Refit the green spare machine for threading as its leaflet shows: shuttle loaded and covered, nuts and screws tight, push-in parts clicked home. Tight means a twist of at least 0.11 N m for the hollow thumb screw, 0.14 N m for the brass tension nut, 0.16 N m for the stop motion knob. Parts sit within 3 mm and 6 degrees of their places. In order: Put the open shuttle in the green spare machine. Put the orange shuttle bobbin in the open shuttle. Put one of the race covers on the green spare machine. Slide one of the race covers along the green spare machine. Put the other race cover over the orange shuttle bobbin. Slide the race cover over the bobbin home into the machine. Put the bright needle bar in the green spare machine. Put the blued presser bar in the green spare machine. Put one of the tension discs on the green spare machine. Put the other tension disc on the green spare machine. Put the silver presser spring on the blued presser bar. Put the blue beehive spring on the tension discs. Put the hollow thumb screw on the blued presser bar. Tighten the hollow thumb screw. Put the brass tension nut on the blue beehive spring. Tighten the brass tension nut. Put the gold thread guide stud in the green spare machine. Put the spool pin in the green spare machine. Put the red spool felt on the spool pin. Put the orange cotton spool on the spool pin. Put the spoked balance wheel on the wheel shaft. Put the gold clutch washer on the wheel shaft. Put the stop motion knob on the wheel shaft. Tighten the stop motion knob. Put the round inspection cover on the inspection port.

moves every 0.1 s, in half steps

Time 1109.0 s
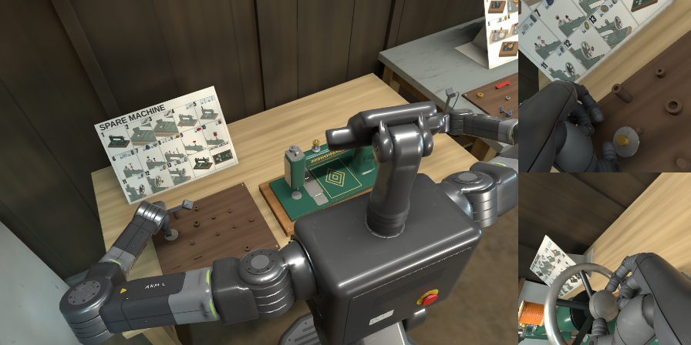C548 R582713479409500458461531586021t517521607i517571608m506544574r491540565l478539560e659672413 L403746416500600500537500407015t517474606i517431607m506457574r490460566l479461560e406671319

Rt500498500i500499500
Rt500501499i501497498m500500498r499500499l500500499
Rt500504498i501495497m500500497r500500497l501500497
Rt500506498i501494497m500500497
Rt500506499i501492498m500500497r500500497l501501497
Rt500506499m500500497r500500497l501501497
Rm500500497
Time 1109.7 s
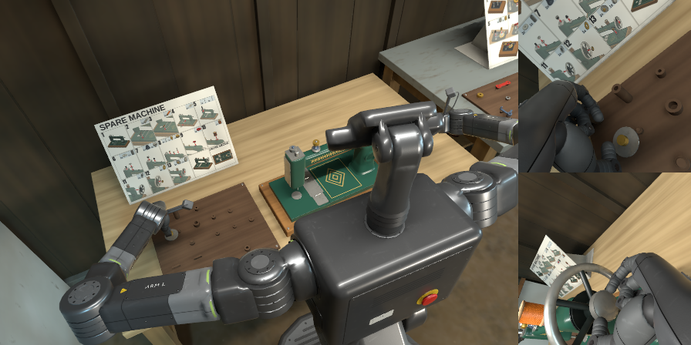C548 R582713479409500458461531586020t516522606i517570607m506544570r490540561l479540556e659672413 L403746416500600500537500407015t517474606i517431607m506457574r490460566l479461560e406671319

Rm500500497r500500497l500500498
Rm500500497r500501497l500500498
hold
Rm500500497l500501498
Rm500500497r499501498
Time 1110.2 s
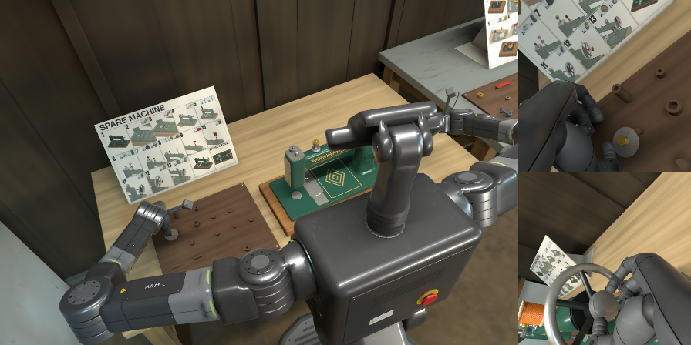C548 R582713479409500458461531586020t516522607i517570608m506544566r491541558l479540553e659672413 L403746416500600500537500407015t517474606i517431607m506457574r490460566l479461560e406671319

hold
hold
Rm500501499r500502499l500501499
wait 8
Rt500503499i500496499
Rt499500500i500499500
Rt500499500i500501500
Rt500498500i500502500
Rt500497500i500502500
R500498500t499497500i500503500
Rt499496500i499503500
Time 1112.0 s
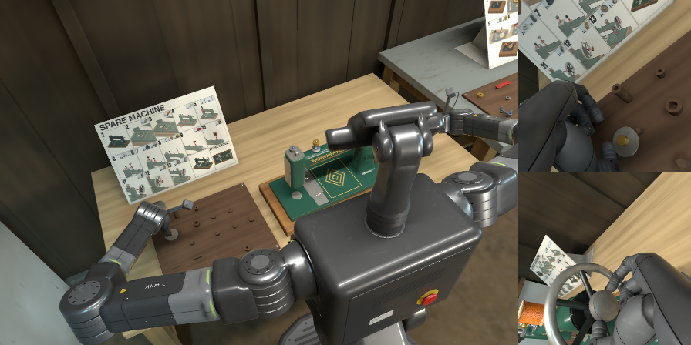C548 R582713479409500458461531586026t516519607i517574608m506545563r490543556l478542551e659672413 L403746416500600500537500407015t517474606i517431607m506457574r490460566l479461560e406671319

Rt500498500i500503500m500499503r500498502l500499502
Ri500502500m500499507r500499504l500499503
Rm500499509r500497505l501498506
Rr500499506l500499504
Rm500500504l500500503
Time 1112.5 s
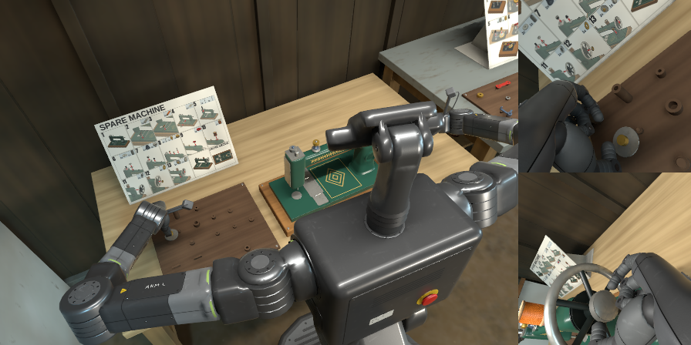C548 R582713479409500458461531586028t516517607i517576608m506543571r490540561l479540556e659672413 L403746416500600500537500407015t517474606i517431607m506457574r490460566l479461560e406671319

Rm500500503r500500504l500500502
hold
Rr500500502
Rl500500501
Rr500500501
hold
Rl501499501
hold
R500498498512500505500
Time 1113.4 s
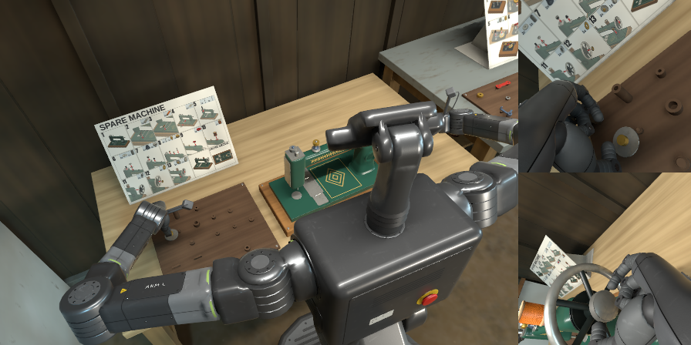C548 R582713479409500458461531587028t516517607i517576608m506543574r490540566l479539559e659672413 L403746416500600500537500407015t517474606i517431607m506457574r490460566l479461560e406671319

R500498498535500516500
R498500500551500525500
R498500502560500527500
R500498500560500527500
R500498500560500527500
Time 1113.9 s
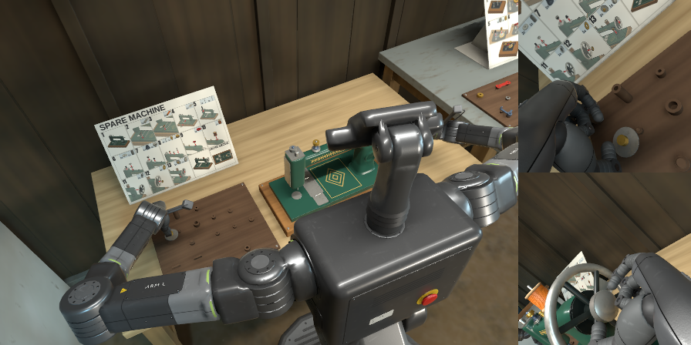C548 R582713479409500458459480589028t516517607i517576608m506543574r490540566l479539559e655679416 L403746416500600500537500407015t517474606i517431607m506457574r490460566l479461560e406671319

R500500498560500529500
R500500498558500529500
R500500498560500529500
R498500500545500522500
R498498500523500511500
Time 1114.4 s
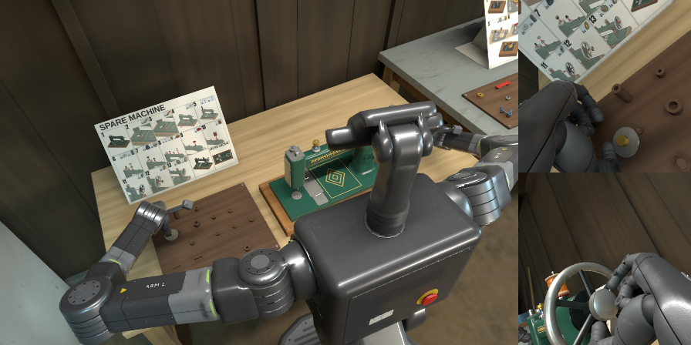C548 R582713479409500459469434569028t516517607i517576608m506543574r490540566l479539559e646691422 L403746416500600500537500407015t517474606i517431607m506457574r490460566l479461560e406671319

hold
R500498498
R500498498500500500500
hold
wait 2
Rt501506500i500495500
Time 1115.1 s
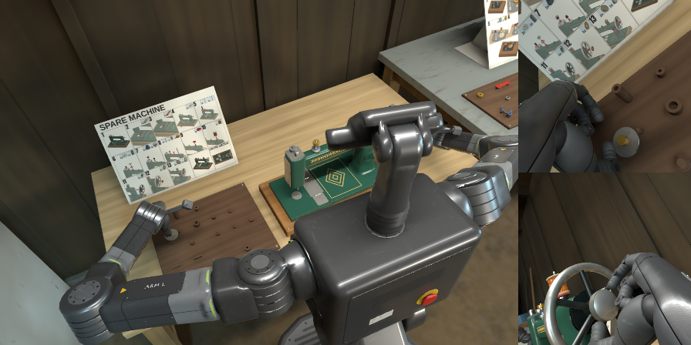C548 R582713479409500459469434568028t516517607i517576608m506543574r490540566l479539559e645691422 L403746416500600500537500407015t517474606i517431607m506457574r490460566l479461560e406671319

hold
Ri500495500
hold
Rt499498499i500498499
Rt500501499i501495498m500500498r500500498l500500498
Rt500504498i501493497m500500497r500500497
R500500498m500500497l501500497
Rt500506499i501492498m500500497r500500497
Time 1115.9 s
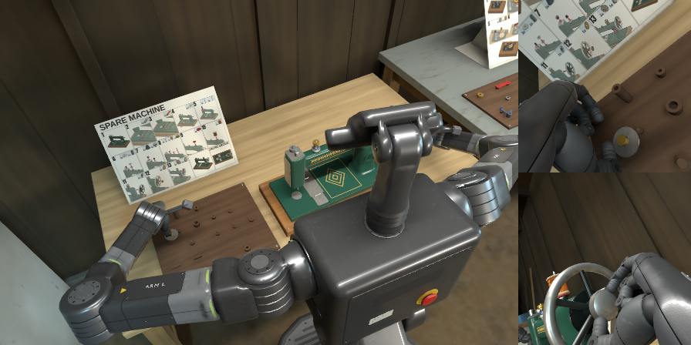C548 R582713479409500459469434568020t516522606i517570607m506543572r490540564l479539557e645691422 L403746416500600500537500407015t517474606i517431607m506457574r490460566l479461560e406671319

Rm500500497r500500497l501501497
Rm500500497r500500497
R500498498m500500497r500500497l500500498
Rm500500497r500500497l500500498
Rt501506498m500500497l500500498
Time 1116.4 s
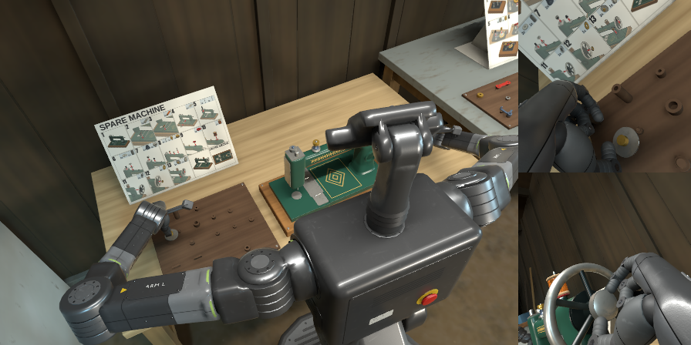C548 R582713479409500459469434568019t516523606i517570608m507544566r491540559l479540553e645691422 L403746416500600500537500407015t517474606i517431607m506457574r490460566l479461560e406671319

hold
Rm500500497r500501498l500501499
hold
hold
Rm500501499r499501499l500501499
hold
hold
Rm500501500r500502499
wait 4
R500498500494500498500
R500498500484500493500
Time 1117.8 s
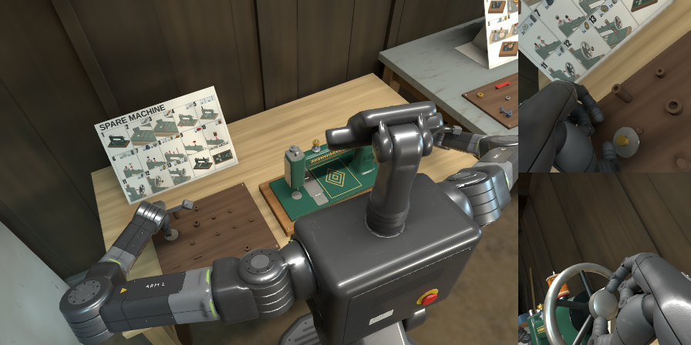C548 R582713479409500459469434568020t516523606i517570608m506545563r490543556l478542551e645691422 L403746416500600500537500407015t517474606i517431607m506457574r490460566l479461560e406671319

R500498500473500487500
R500498498471500486500
R500498498469500486500
R498496498469500486500
R498496498471500486500
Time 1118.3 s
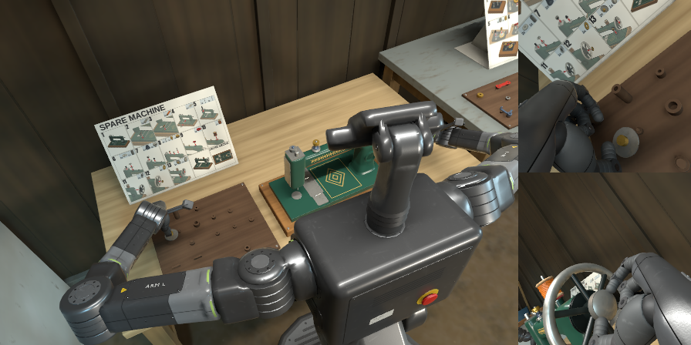C548 R582713480409500458462458583020t515523606i517570608m506545563r490543556l478542551e651685419 L404746416500600500537500407015t517474606i517431607m506457574r490460566l479461560e406671319

R498496500471500486500
R498498500471500486500
R498498500471500486500
R500496498469500486500
R498496498469500486500
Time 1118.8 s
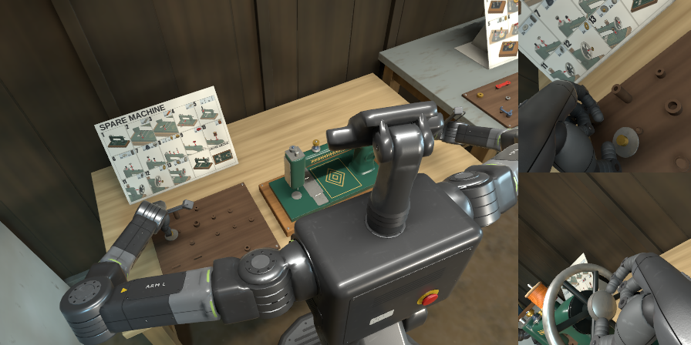C548 R583713480409500458459482589020t514523606i517570608m506545563r490543556l478542551e655679416 L404746416500600500537500407015t517474606i517431607m506457574r490460566l479461560e406671319

R498496498477500489500
R496494498490500495500
hold
Rt505506498
hold
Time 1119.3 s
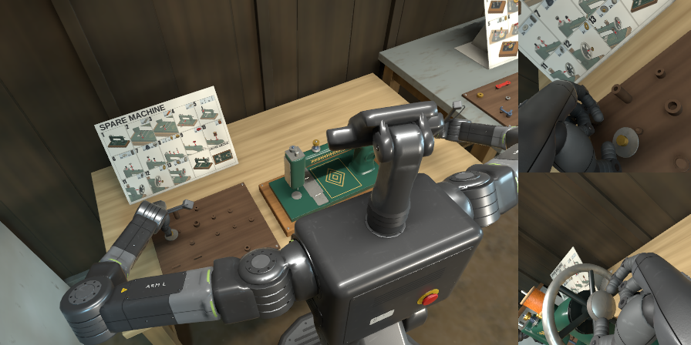C548 R583713480409500459459497591020t515523606i517570608m506545563r490543556l478542551e656677415 L404746416500600500537500407015t517474606i517431607m506457574r490460566l479461560e406671319

R498498498500500500500t502503499i500496499
Rt499500500i500499500
Rt498499500i500501500
Rt498498500i500502500
Rt499497500i500503500
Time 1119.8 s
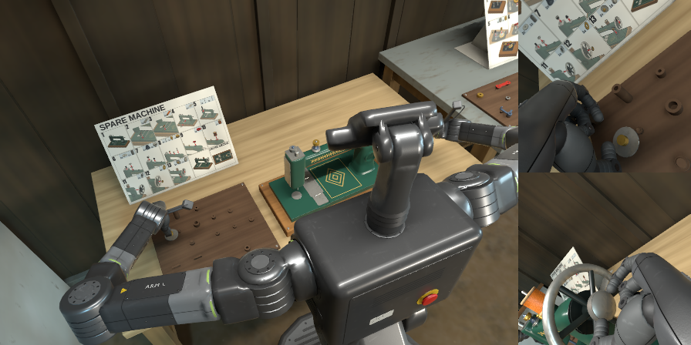C548 R583713480409500459459497591021t514522607i517571607m506545563r490543556l478542551e656677415 L403746416500600500537500407015t517474606i517431607m506457574r490460566l479461560e406671319

Rt499497500i499503500
Rt499497500i499504500m500500501
Rt501498500m500499505r500499502l501498503
Rt502499500m500499506r500498506l500498505
Ri500501500m500500506r500498505l500499504
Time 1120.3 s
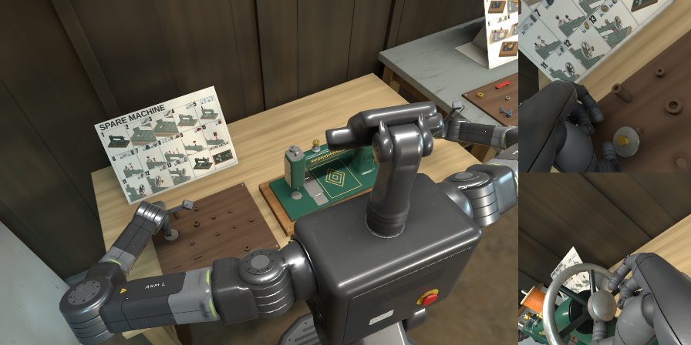C548 R583713480409500459459497591027t515518607i516575608m506544568r490541560l479540554e656677415 L403746416500600500537500407015t517474606i517431607m506457574r490460566l479461560e406671319

R500498500m500500506r500497504l500499502
Rt501500500m500499505r500498503l500500502
Rr500499503
hold
Rm500500501r500500502l500500502
Rr500501502
Rl501500502
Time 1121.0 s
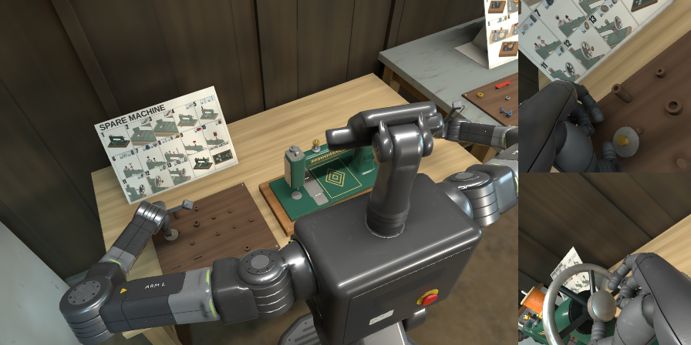C548 R583713480409500459459497591027t516518607i516576608m506543574r490539565l478539558e656677415 L403746416500600500537500407015t517474606i517431607m506457574r490460566l479461560e406671319

hold
hold
R500498498510500505500
R500498498529500512500
R500498498543500520500
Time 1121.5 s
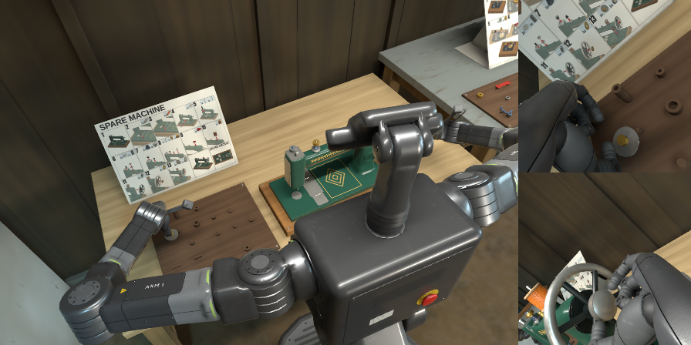C548 R583713479409500459459483590027t516518607i516576608m506543574r490540566l479540559e655679416 L403746416500600500537500407015t517474606i517431607m506457574r490460566l479461560e406671319

R500498500549500523500
R500498500549500523500
R500498500549500523500
R500498498549500523500
R500500498549500523500
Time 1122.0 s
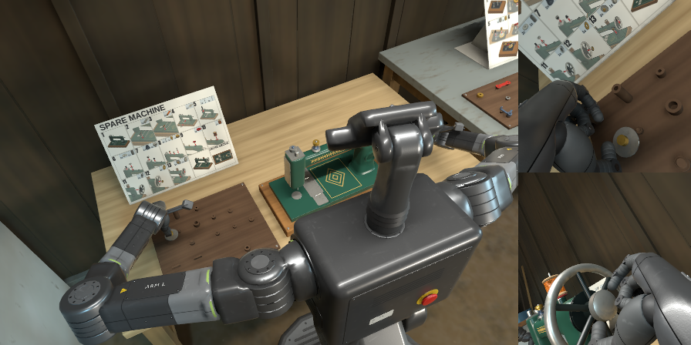C548 R583713479409500459468438572027t516518607i516576608m506543574r490540566l479540559e648689420 L403746416500600500537500407015t517474606i517431607m506457574r490460566l479461560e406671319

R500500498547500521500
R500500498537500518500
hold
hold
R500496498
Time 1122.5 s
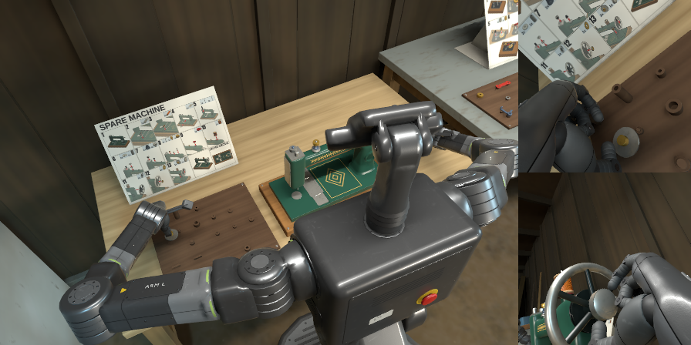C548 R583713479409500459475422557027t516518607i516576608m506543574r490540566l479540559e641696424 L403746416500600500537500407015t517474606i517431607m506457574r490460566l479461560e406671319

hold
R500496498502500500500
hold
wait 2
Rt501505500i501495500
hold
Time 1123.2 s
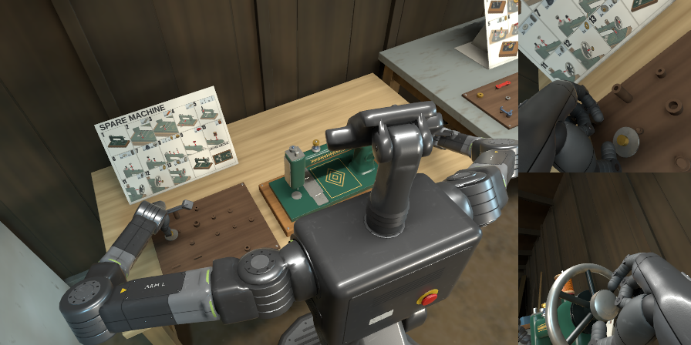C548 R583713479409500459475421556026t516518607i516575608m506543574r490540566l479540559e641695424 L403746416500600500537500407015t517474606i517431607m506457574r490460566l479461560e406671319

Ri501495500
Rt500502500i499500500
hold
Rt500499500i500501500
Rt500498499i501497499
Rt500501499i501494498m500500497r500500497l500500498
R500498500t500504498i501492497
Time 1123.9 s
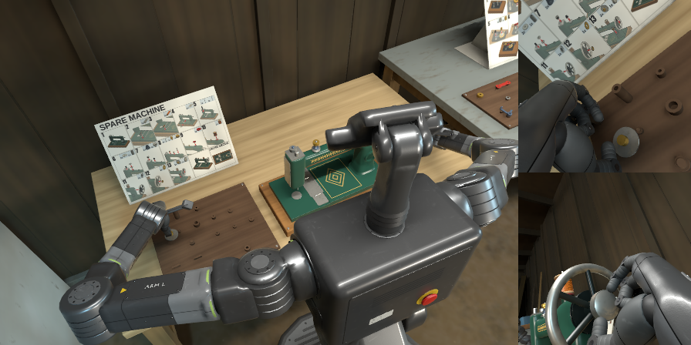C548 R583713479409500459475421556020t517523606i517571607m506544573r490540565l479540558e641695424 L403746416500600500537500407015t517474606i517431607m506457574r490460566l479461560e406671319

Rt500502500i500495499m500500497r500500497l500500497
Rt500503500i501493499m500500497r500500497l500500498
Rt500504499i501493498m500500497r500500497l500500498
Rt500505499i501492498m500500497r500500497l500501498
Rt500506498i501491497m500500497r500500497l501501498
R500498498m500500497l501501498
Rm500500497r500501497l500501498
